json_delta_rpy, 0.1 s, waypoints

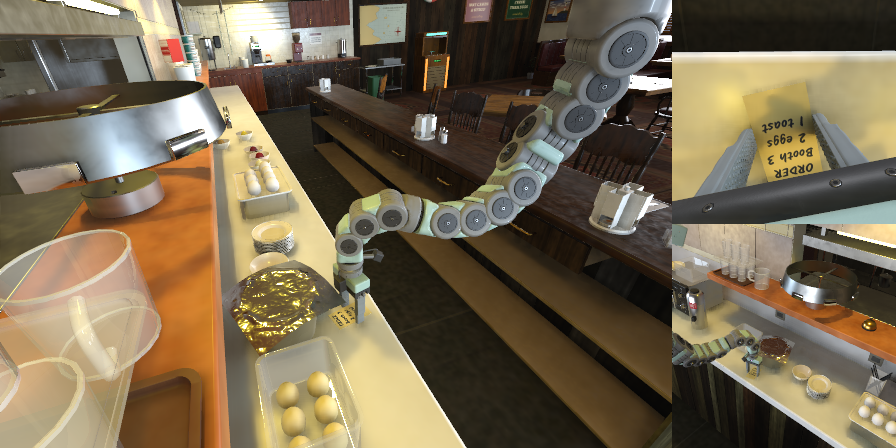R 628 -118 1014, 0 0 -100, -22 98 0, 64. Base. Camera 855 525 1713, -25 -82 -51, -94 32 -6

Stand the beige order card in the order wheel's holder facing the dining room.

{"arm": {"position": {"x": 0.1, "y": 0.5, "z": 27.5}, "rotation": {"roll": 0.1, "pitch": -0.1, "yaw": -0.5}, "grip": 0.55}, "base": {"forward": -0.5, "left": 0.3, "turn_left": 0.0}}
